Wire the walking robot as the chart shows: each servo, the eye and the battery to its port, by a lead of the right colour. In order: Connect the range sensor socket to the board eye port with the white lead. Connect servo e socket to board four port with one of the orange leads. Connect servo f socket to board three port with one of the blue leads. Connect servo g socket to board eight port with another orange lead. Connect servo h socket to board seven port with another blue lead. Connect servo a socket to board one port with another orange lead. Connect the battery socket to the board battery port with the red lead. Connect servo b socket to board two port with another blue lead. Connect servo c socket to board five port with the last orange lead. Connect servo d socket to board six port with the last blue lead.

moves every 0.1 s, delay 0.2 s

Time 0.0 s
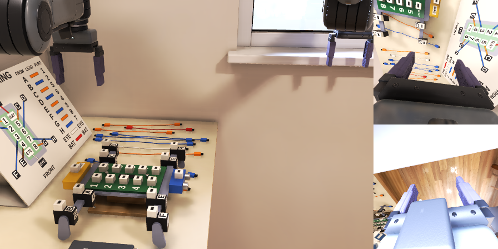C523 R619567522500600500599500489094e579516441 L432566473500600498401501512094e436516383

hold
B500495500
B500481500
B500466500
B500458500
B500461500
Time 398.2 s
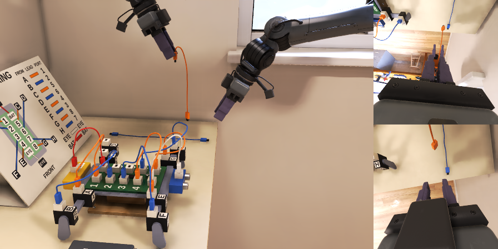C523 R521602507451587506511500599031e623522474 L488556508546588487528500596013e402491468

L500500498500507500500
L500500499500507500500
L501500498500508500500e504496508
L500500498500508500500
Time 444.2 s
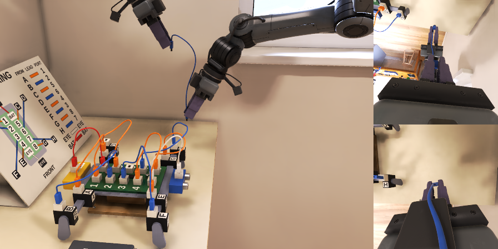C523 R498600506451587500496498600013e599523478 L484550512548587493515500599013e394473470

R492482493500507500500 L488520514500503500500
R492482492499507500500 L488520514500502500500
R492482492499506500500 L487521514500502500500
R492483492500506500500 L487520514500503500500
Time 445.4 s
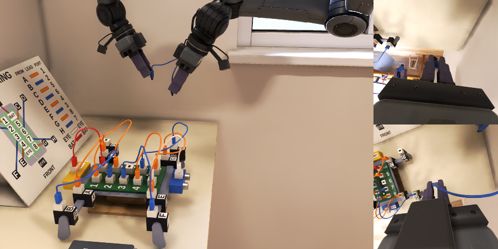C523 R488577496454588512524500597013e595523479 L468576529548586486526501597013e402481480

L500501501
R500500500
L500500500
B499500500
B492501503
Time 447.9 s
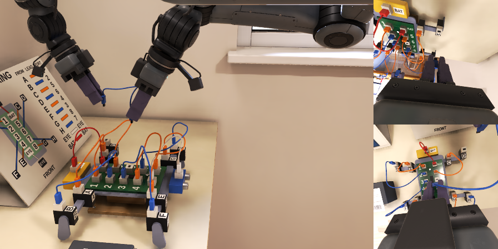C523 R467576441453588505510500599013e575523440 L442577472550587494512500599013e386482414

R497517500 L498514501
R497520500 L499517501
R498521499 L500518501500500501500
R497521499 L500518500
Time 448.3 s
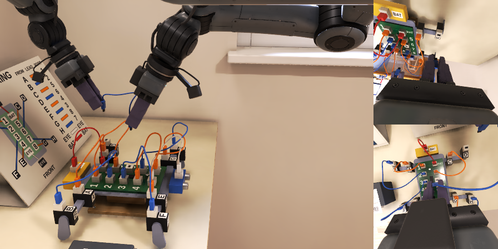C523 R466582441453588505510500599013e575524439 L442582472550587494512500599013e387484415

R497521500 L500518500
R496521499 L499518500
R497520499 L499518500
R498520499 L499518500
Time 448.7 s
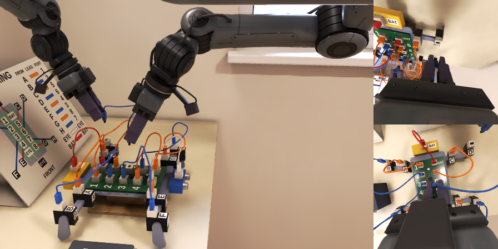C523 R465591441453588504510501599013e574527436 L442590473549587494512501599013e390487417

R499519500 L500517500
R500515501 L500512500
R500509500 L500507501
R500505500 L499504500
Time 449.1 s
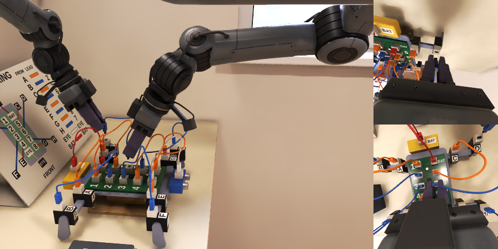C523 R464600440453588504510501599013e573529434 L441598472549587494512501599013e392491419

R500503500
hold
L500500501
hold
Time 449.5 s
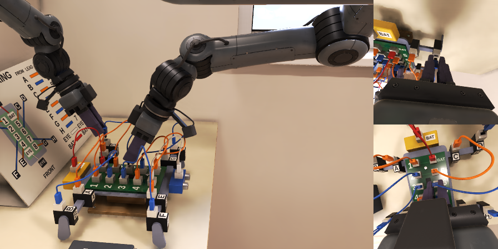C523 R464603441453588505511500599013e573530433 L441600472549587494512501599013e393492419

L500500500
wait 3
R500500501 L500500501
hold
hold
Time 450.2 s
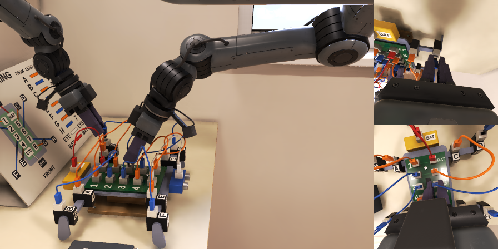C523 R464603441453588505510500599013e573530433 L441600473549587494512501599013e393493419

hold
R501501500 L500502500
R501501501501500500500 L501503500
R501502501 L501503499
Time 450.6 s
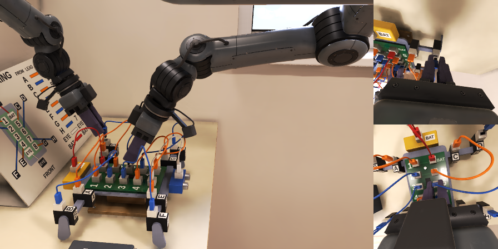C523 R464603441452588505510500599013e573530433 L441600473549587494512501599013e393493420

R501502500 L500503499501500500500
R500503500 L500503500
R500503500 L500503500
R500503500 L500503500
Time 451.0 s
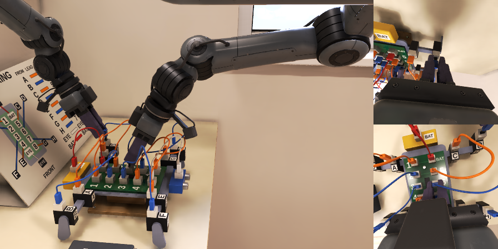C523 R464604441452588505510500599013e574530433 L441601473549587494512500599013e393493420

R500504500 L500504500
R500504500 L500504500
R500505500 L500505500
R500507500 L500507500
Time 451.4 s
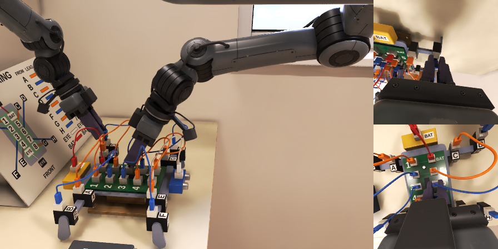C523 R464605441452588505510500599013e573530432 L441602473549587494512500599013e394494420

R500508500 L500507500
R500507500e497499501 L500507500
R500506501 L500505500500500501500
R500506501 L500505500
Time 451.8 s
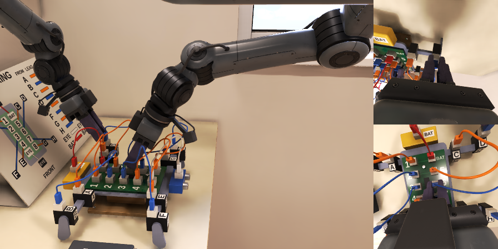C523 R464606441452588505510500599013e573531432 L441604473550587494512500599013e394495420

hold
hold
R501504500 L500503499
R501502500 L500501499
R501500500 L500500499
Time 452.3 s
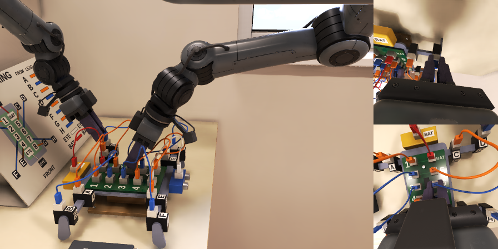C523 R464606441452588505510500599013e573530433 L441604473550586494512500599013e394495420

R501499500 L500499500
R501498501 L499498500
hold
hold
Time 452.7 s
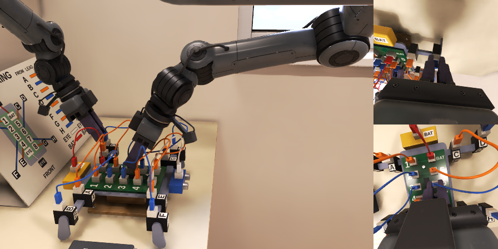C523 R464606441452588505510500599013e573530433 L441604473549587494512500599013e394495420

R501500501 L499500500
R501501501500500499514 L499502499500500499514
R501502501500500499512 L499502499500500500512
hold
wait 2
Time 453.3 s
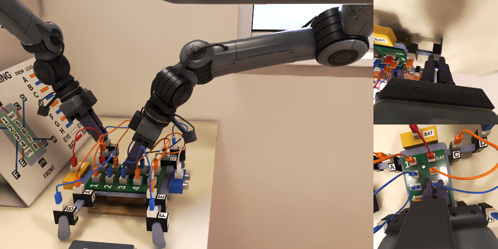C523 R464606441453588505510500599013e573530433 L441604473550587494512500599013e394495420

L500501500
hold
hold
hold
R502497499 L499497501
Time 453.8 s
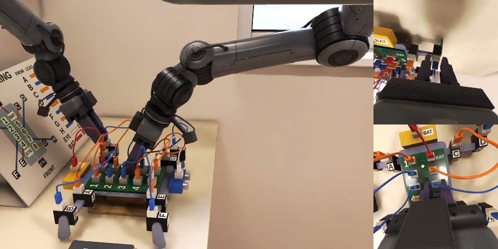C523 R465607441453588505510500599025e573530433 L441604472549587494512500599025e394495420

R504493499 L498493501
R508490499 L496488501
R511487499 L494485500
R511484499 L493483501
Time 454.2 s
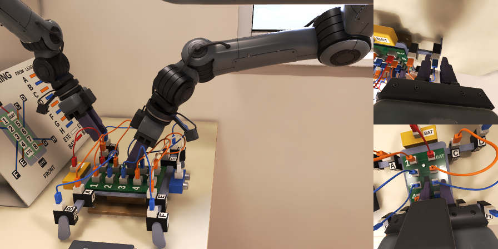C523 R466605441453588505510500599025e574530433 L440602473549587494512500599025e394494420

R511484498 L493481502
R511484499 L493481501e494487498
R511484499 L494481501
R511484499 L494481501
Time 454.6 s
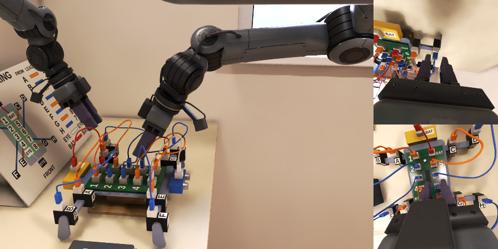C523 R471598440453588505511500599025e579529434 L437594473549587494512500599025e391490418

R510485499 L494483501
R508489499 L495487501
R506493499 L497491501
R504496500 L498495500
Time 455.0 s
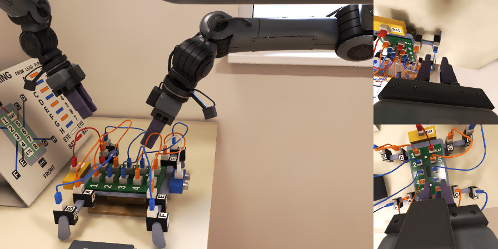C523 R475591440453588505510500599025e584528435 L435586474549587495512500599025e388485416

hold
hold
hold
R501497499 L500498500500500500504
R503494499 L501495500
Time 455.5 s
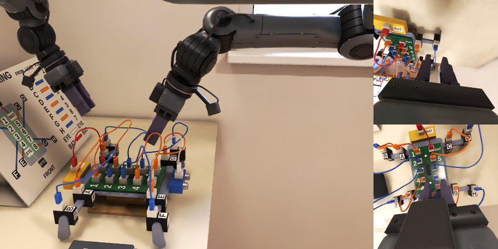C523 R477590440453588505510500599025e586527436 L434584474549587494512500599025e388484415

R506489499e506495505 L501491501
R509484499500500500504 L501487500500500500507
R511480499 L501484500
R512478499 L501483500500500500504
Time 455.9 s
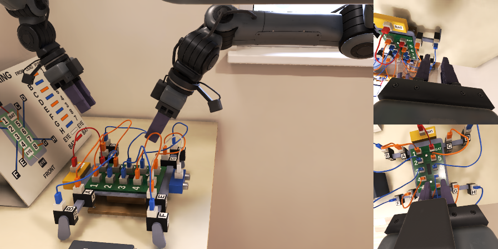C523 R478587439453588505510500599025e587526437 L434582474549587494512500599029e387483415

R514477499 L501482500
R516478498500500500507 L502481500500500500514
R516480498 L503482499
R516482498500500500519e513485510 L503483499499500499515
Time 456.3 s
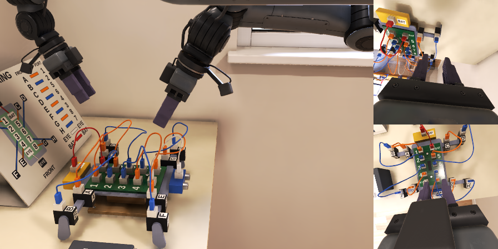C523 R484577439453588505510500599029e591523439 L435575474549587495512500599036e385480413

R518483498e516477513 L503482500
R520485498500500500524e518476512 L505482501500501500515
R521486497 L506483500
R522487497499500500520e519484505 L507483499500500500512
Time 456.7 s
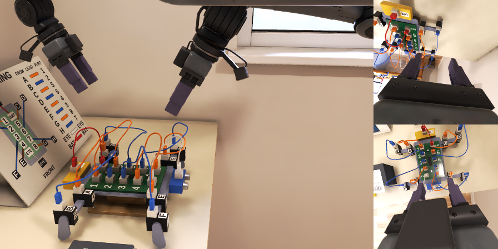C523 R491569438453588506511499599054e597517443 L436567474549587494512500599065e384477411

R521488497 L507484498
R519491497500500499507 L506486500500500500504e499492500
R514494497e513490500 L505490500
R509497499e510489501 L503493500
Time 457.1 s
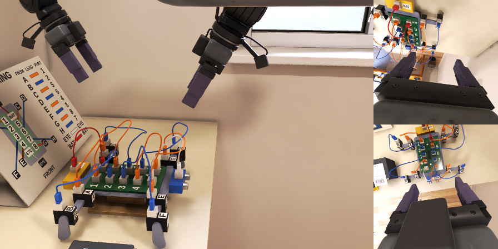C523 R501563437452588505511500599088e606510445 L439559473549587494512500599090e383475410

R505499500
hold
hold
hold
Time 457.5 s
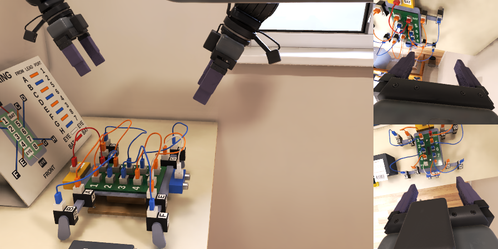C523 R505561436453588506511499599094e610506445 L440556473549587494512500599094e383473410

hold
hold
hold
hold
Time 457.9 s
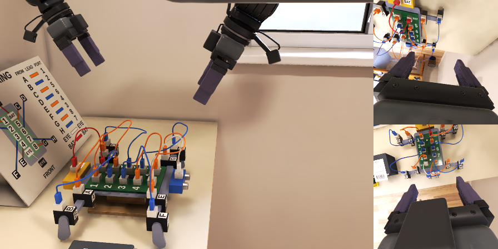C523 R505561436453588506511500599094e610506445 L440556473549587494512500599094e383473410

hold
hold
hold
hold
